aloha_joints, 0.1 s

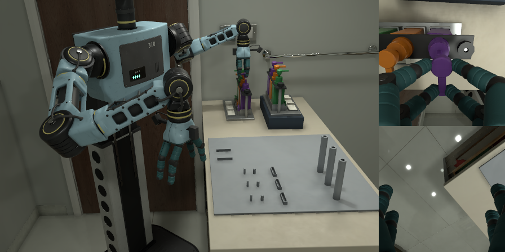R joints 55 45 -44 104 70 -114 -44, 470 -231 247, 0 0 -100, 0 100 0, 112, tips 19 -66 131, 19 66 131, -19 66 131, -19 -66 131. L joints -54 41 81 108 68 -112 95, 146 615 226, 1 0 -100, 62 -79 1, 19, tips 19 17 130, 19 -18 130, -19 -9 130, -19 10 130. Torso joints 788. Base. Camera 980 -804 720, -58 69 -43, 78 63 -4
[-0.939, 0.711, 1.415, 1.888, 1.194, -1.958, 1.655, 0.17, 0.019, 0.017, 0.130, 0.019, -0.018, 0.130, -0.019, -0.009, 0.130, -0.019, 0.010, 0.130, 0.961, 0.777, -0.764, 1.823, 1.217, -1.989, -0.776, 1.00, 0.019, -0.066, 0.131, 0.019, 0.066, 0.131, -0.019, 0.066, 0.131, -0.019, -0.066, 0.131, 0.788, 0.000, 0.000, 0.000]

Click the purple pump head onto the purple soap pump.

[-0.944, 0.704, 1.411, 1.876, 1.181, -1.944, 1.637, 0.03, 0.018, -0.002, 0.122, 0.019, 0.012, 0.116, -0.019, 0.019, 0.112, -0.019, -0.017, 0.114, 0.961, 0.777, -0.764, 1.823, 1.217, -1.989, -0.776, 1.00, 0.019, -0.066, 0.131, 0.019, 0.066, 0.131, -0.019, 0.066, 0.131, -0.019, -0.066, 0.131, 0.788, 0.000, 0.000, 0.000]
